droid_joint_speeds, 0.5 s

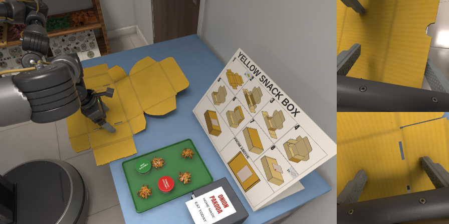R joints 95 12 -117 105 -64 -22 2, 535 -101 817, 35 0 -94, 0 -100 0, 100. L joints 62 31 -92 129 -46 -58 -125, 432 47 812, 50 -47 -73, -82 2 -57, 110. Torso joints 691. Base. Camera 541 -703 1528, 24 59 -77, 93 -37 0

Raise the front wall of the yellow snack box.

[0.00, 0.00, 0.00, 0.00, -0.01, 0.00, 0.00, 0.09, 0.55, -0.24, -0.02, -0.26, -0.60, 0.94, 0.88, 0.00, -0.001, 0.000, 0.000, 0.002]
